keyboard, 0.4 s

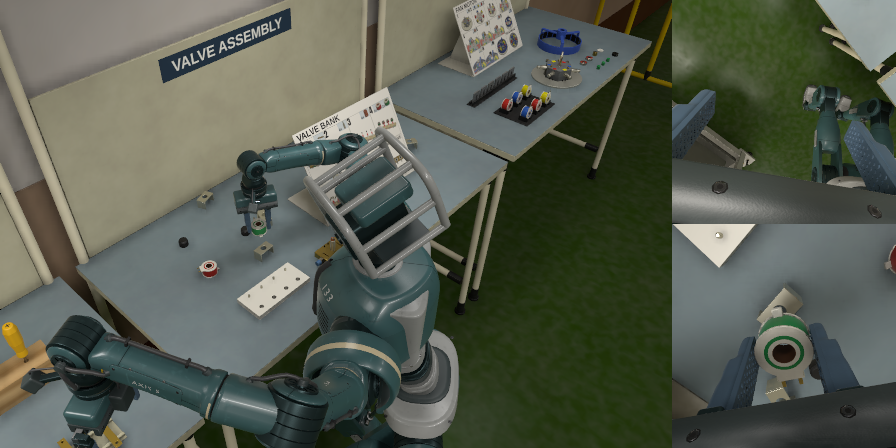R -217 1099 1246, 0 100 0, -96 0 -29, 43. L -345 850 489, 0 100 0, 16 0 99, 110. Base. Camera 2039, 0 66 75, 100 0 0

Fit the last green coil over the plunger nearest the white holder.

R> x5 B -18 -16 -4.3
